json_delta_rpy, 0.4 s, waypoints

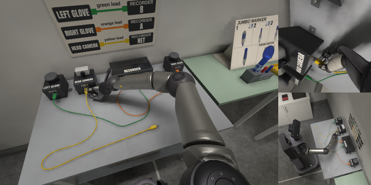R 646 10 45, 59 81 -8, 0 -9 -100, 8, tips 11 28 104, 20 49 105, 2 48 105, -8 36 47. Base. Head -26 50. Camera 119 -36 570, 58 -29 -76, -44 -90 0

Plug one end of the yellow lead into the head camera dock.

{"arm": {"position": {"x": 17.5, "y": -2.0, "z": 2.7}, "rotation": {"roll": 0.0, "pitch": 0.0, "yaw": -0.1}, "grip": 0.00, "thumb": {"thumb_x": 4.3, "thumb_y": 24.4, "thumb_z": -9.8}, "index": {"index_x": -1.4, "index_y": -9.8, "index_z": -3.0}, "middle": {"middle_x": 2.0, "middle_y": -15.0, "middle_z": -8.0}, "ring": {"ring_x": 0.0, "ring_y": 0.0, "ring_z": -0.9}}}
